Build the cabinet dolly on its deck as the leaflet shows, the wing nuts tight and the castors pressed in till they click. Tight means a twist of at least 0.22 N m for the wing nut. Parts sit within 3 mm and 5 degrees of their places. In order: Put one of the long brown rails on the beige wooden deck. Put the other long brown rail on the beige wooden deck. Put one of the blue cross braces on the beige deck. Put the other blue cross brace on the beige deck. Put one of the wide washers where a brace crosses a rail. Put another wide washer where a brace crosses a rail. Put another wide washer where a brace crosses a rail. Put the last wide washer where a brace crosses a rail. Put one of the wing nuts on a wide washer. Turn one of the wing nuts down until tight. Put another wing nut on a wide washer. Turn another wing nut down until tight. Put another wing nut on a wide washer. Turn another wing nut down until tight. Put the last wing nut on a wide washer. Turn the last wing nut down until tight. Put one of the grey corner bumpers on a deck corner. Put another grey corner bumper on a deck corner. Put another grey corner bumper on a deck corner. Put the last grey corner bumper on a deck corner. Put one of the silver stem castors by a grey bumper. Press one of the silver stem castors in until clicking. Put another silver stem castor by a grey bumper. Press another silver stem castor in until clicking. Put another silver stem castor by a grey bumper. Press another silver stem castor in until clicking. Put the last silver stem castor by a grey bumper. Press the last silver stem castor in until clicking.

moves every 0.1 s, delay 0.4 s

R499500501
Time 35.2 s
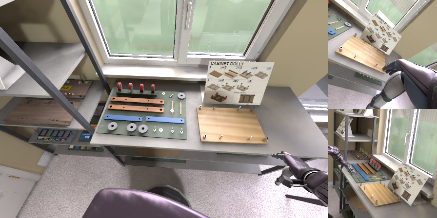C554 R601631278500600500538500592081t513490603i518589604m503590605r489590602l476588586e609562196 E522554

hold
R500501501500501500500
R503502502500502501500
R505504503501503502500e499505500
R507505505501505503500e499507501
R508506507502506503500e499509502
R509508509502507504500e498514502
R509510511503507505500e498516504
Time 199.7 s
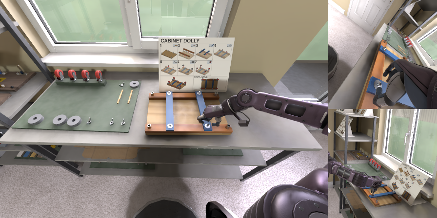C549 R547621335500600499404500527019t514518591i514561591m506537562r492534555l482533550e605557280 E485549

hold
hold
Rt500500501i500501502m500500501
Rt501495507i500507509m499501512
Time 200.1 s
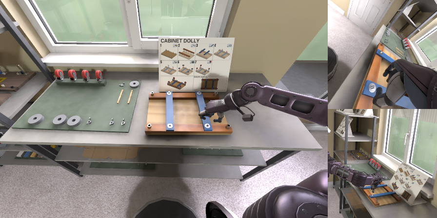C549 R547616335500600499404500527019t514518591i514561591m506537562r492534555l482533550e606556279 E485549

Rt501485513i501518513m498510529
Rt501476512i504524511m499535540
Rt501476506i505517505m500547531
Rt498485500i505507501m501543515
Ri503503499m502525502
hold
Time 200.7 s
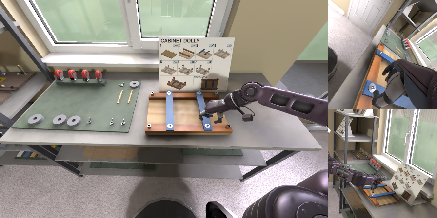C549 R547616335500600499404500527045t515504603i515579605m504545591r492534555l482533550e606556279 E485549

Rt499501500i501501499m501500499
R491500501t500511501i500486501m500488500
R479500502500499500500t500515501i500485501
R463500505500498500500t500514500i500487500m500488500
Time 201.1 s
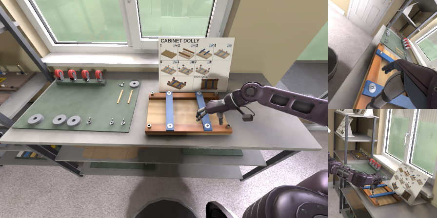C549 R547616335500600499404500527081t513490603i520588605m505588605r492534555l482533550e606556279 E485549

R448499507501498500500t500512500i500489500m500488500
R439499508501497500500t500513500i500488500m500488500
R435500509500497500500t500513500i500488500m500488500e468501543
R435500509500497500500t500506500i500498500m500498500
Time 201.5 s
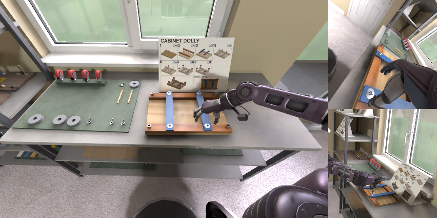C549 R539616337500600499403500526060t513503604i520574605m505576605r492534555l482533550e603557284 E485549

R435499509t501518497i499493499m500493498r500500498l500500498
R436499508501498501500t500503500i500498500m500496500r499500500l501500500
R435500508501497501500t501511498i500492499m500492499r500500499l500500499
R435501508501497500500t499496501i501501500m500501501r500500501l500500501
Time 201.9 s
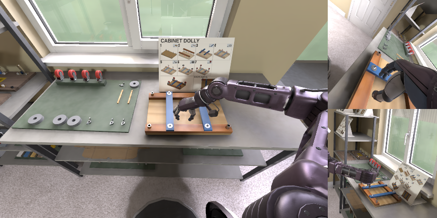C549 R514616340500600499402501522034t513516604i520562605m505563605r492534555l482533550e590558302 E485549

R435502508501498500500t499495501i500501500m500500501e445501526
R436502509501498500500
R437502509501497501500
R441502507t500499500
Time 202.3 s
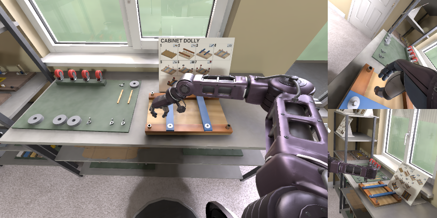C549 R487617344500600499402500518020t513525603i520557605m505558605r492534555l482533549e570560316 E485549

R448502506501498500500
R459501505
R471501504501499500500
R484500502e483499500
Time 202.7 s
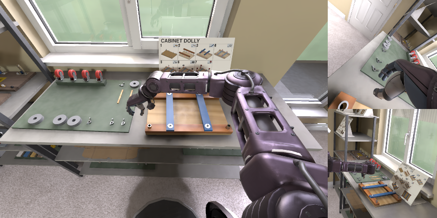C549 R462618347500600499401500515028t512519605i519559605m505559606r492534555l482533550e546562323 E485549

R494500501
hold
hold
hold
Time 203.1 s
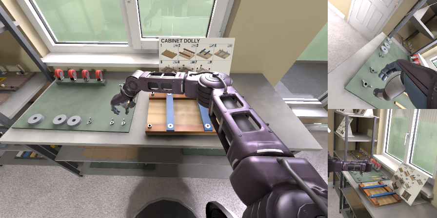C549 R449618349501600500401501513028t512519604i519559605m505559606r492534555l482533550e533563324 E485549

R499501498500499500500
R499511492500495500500
R499523487500492500500
R500530488500494500500
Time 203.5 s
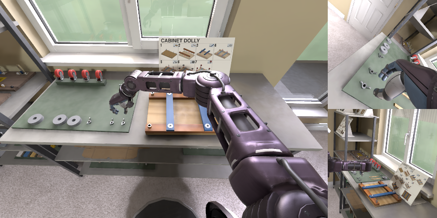C549 R449618350500600500401500513028t512519604i519559605m505559606r492534555l482533550e532563324 E485549

R500529493500497500500
R500523497
R499516498
R499508499
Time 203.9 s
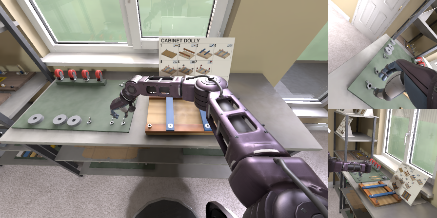C549 R448626346500600500400500505028t512519604i519559605m505559606r492534555l482533550e532568323 E485549

hold
R500500499
Rt500505500i500496500m500494499
hold
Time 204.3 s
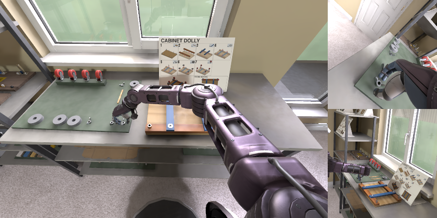C549 R448634346500600500400500504028t512519604i519559605m505559606r492534555l482533550e531573322 E485549

Rt500505500m500494500
Rt500504500i500496500m500495500
Rt500504500i500496500m500495500
Rt500504500m500495500
Rt500504500i500496500m500495500
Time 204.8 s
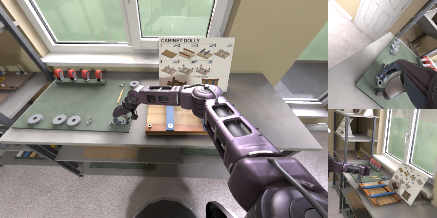C549 R449634346500600500400500504020t512523604i519556605m505554605r492534555l482533550e531573322 E485549

Rt500499500i500496500m500500499
Ri500496500m500501499
Rt500505499i500499500m500497499
Rt501513496i500498498m499493498r500500499l500500499
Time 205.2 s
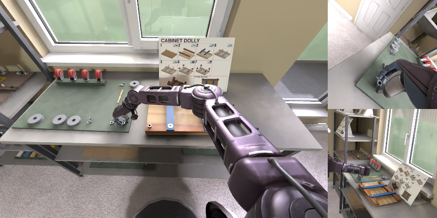C549 R449634346500600500400500504012t513526605i519552605m506550606r492534555l482533550e531573322 E485549

Rt501514496r500500497l501500498
Rt501511497i499497499
Rt501511497i499495499l501500498
Rt501512496i499493498m500494497r500500498l501500498
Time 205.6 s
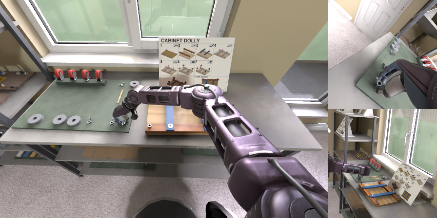C549 R449634346500600500400500504011t512526605i520550605m506549605r492534555l482533550e531573322 E485549

Rr500500498
Rr500500498l500500498
R499497499r500500498l500500498
R500487499
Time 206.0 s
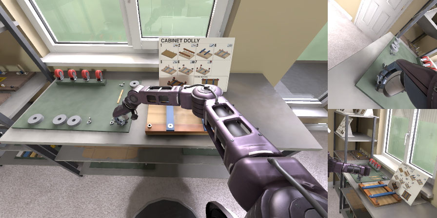C549 R449634346500600500400500504008t513529604i520551605m505548605r492534553l483533548e531573322 E485549

R503476499500501500500i498494498r500500498l500500498e508482504
R514472497500506500500
R528474496500513500500t500512496i498493498m500493497r500501498l500501499
R542479495500519500500
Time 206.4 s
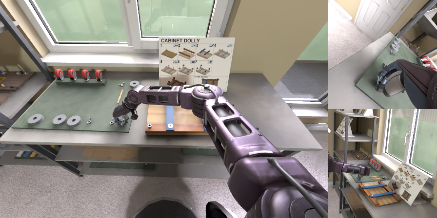C549 R448633345500600500400500504008t513529604i520551605m505548605r492534550l483533545e531572322 E485549

R550482494500522500500t500514495i499492497
R554486493500524500500t500516494i499491497m500492496r499501499l500501499
R556490493500525500500t501517494
R557492493500525500500m499491496
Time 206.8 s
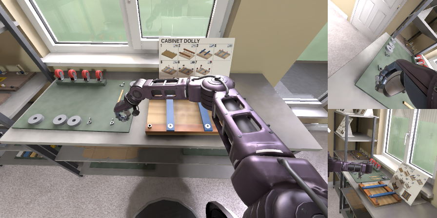C549 R457623345500600500401500517008t513529604i520551605m505547605r492534548l482533544e545562323 E485549

R557494493499525499500r500501499l500501500
R557496493499525499500
R557497493499525499500e545497472
R557498493500525499500e541496470
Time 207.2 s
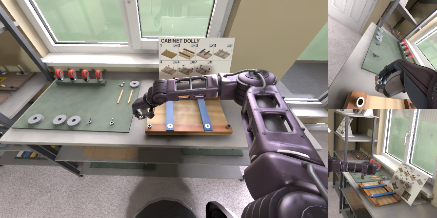C549 R479617342499600501413499549007t513529604i520550605m506547605r491535547l482535543e567559318 E485549

R557498493500525499500
R557498494500525499500
R558498494499525499500
R557498494499524499500
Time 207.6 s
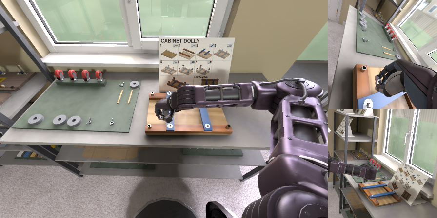C549 R502615340499600500435499576007t513529604i520550605m504547605r492536547l482535543e585559306 E485549

R555498494500524499500t501516494i498490496
R549498494500521499500
R542499495499518499500
R531499496500514499500t500513495i498492497m501493496
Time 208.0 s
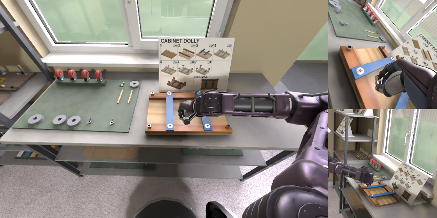C549 R526615337499600500466500594007t513529604i520550605m504547605r492536547l482535543e599558291 E485549

R520499498500509499500t500511497i498494498m501494497
R510499499500505499500
R503500500m500495498
Rt501513496
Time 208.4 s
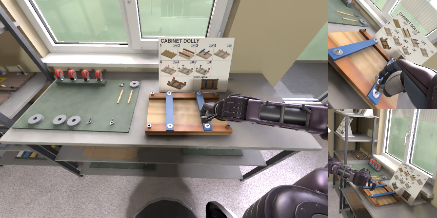C549 R546614335500600500494500600006t513529604i521550605m504546605r492536547l482535543e606556278 E485549

hold
hold
hold
hold
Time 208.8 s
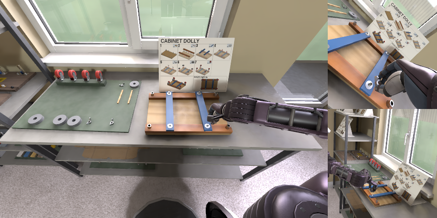C549 R550614335501600500500500600008t512528605i520550605m506547605r492536547l482535543e607556277 E485549

R491499508
R483500519
R473501531
R466502539e474504544
R462505543t501514495m499494497e468503546
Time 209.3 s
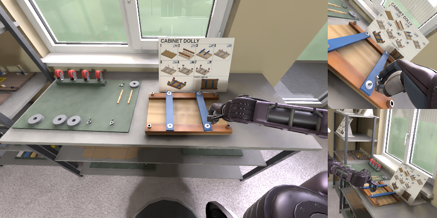C549 R550614335501600500500500600008t512528605i520550605m506547605r492536547l482535543e606556278 E485549

R464508541t502516494i498492497m499493496e466504541
R470515533t502517494m499492496e469507532
R478519524i498491497
R488520514m500492496
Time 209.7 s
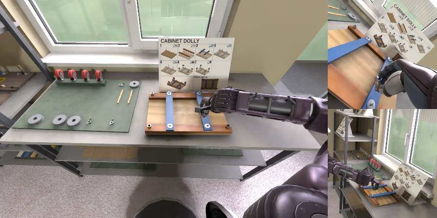C549 R538615348501600500500500600008t512528605i520550605m506547605r492536547l482535543e595558296 E485549

R494517506
R498510500
Rt499511496i499493497m499495497
R500500499m499495497
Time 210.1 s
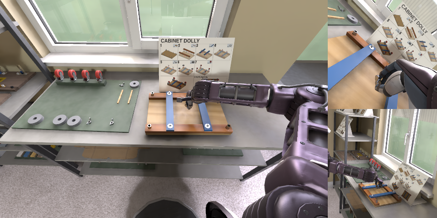C549 R527621361501600500500500600007t513529604i519551605m505546605r492536547l482535543e585561306 E485549

hold
R500500499t500512496i499494498
R499504499
R499508499
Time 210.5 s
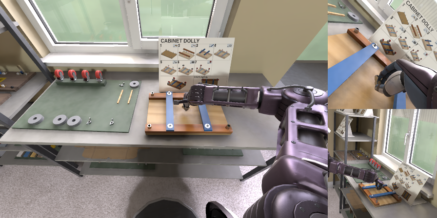C549 R527625362501600500500500600008t513528605i519551605m505546605r492536547l482535543e584563307 E485549

R499507499
R500502499
hold
hold
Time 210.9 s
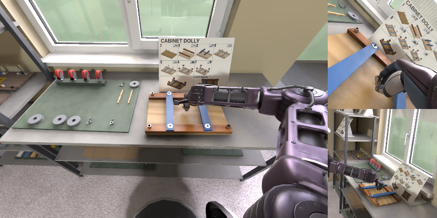C549 R527626362501600500500500600008t512528604i519551605m505547605r492536547l482535543e584564307 E485549

R499500499
R499501500
R499503500
R499504499
R499505499
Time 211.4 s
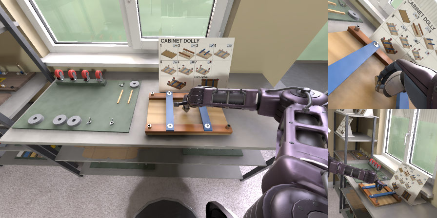C549 R527627362501600500500500600008t512528604i519551605m505547605r492536547l482535543e584564307 E485549

R500504499
R500504499
R499504499
R499504499
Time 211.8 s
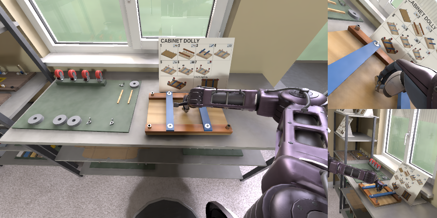C549 R527629362501600500500500600008t512528604i519551605m505547605r492536547l482535543e583565307 E485549

hold
hold
hold
Rt500506498i500497499m500497498
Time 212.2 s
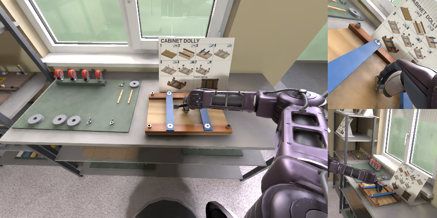C549 R527631362501600500500500600008t512528604i519551605m505547605r492536547l482535543e583566307 E485549

R499500500t500501500i500499500m500499500
Rt500498500i500502500m500502500
Rt500496500i500505500m500504500
Rt500492500i500510500m500512500r500500501l500500501
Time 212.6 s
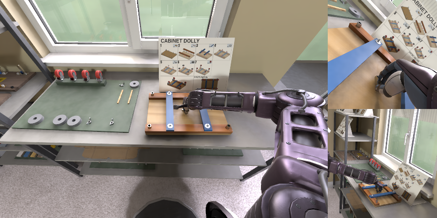C549 R527631362501600500500500600008t512528604i519551605m505547605r492536547l482535543e583566307 E485549

Rt500491500m500512500r500498505l500498504
Rt501495500i500504501m500509501r500499504l500499503
Rm500503500r500498504l501498504
Rr500500504l500500502
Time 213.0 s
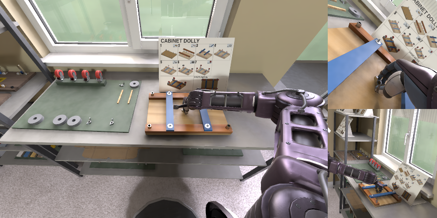C549 R527632362501600500500500600017t512524604i519555605m505551605r492536547l482535543e583566307 E485549

Rl500500502
Ri501499499l500500501
Rr500500502l500500501
hold
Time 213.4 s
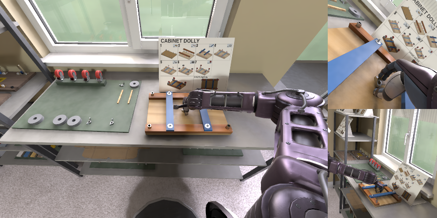C549 R527632362501600500500500600029t513519604i519560606m505560605r492534552l482533547e583566307 E485549

Rl500500501
hold
R500494499l501499501
R500483499
R501473499
R504468499
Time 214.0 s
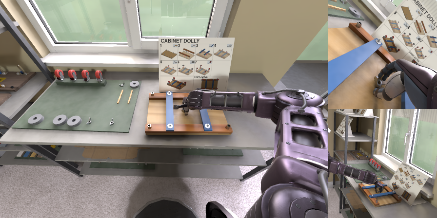C549 R527632362501600500500500600028t513519604i520559605m505560605r492534555l481533549e583566307 E485549

R507470499
R508477499e509487494
R506486500
R502494500
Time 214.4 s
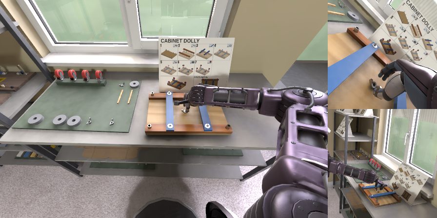C549 R528622362501600500500500600028t513519604i520559605m505560605r492534555l482533550e585562306 E485549

hold
hold
hold
hold
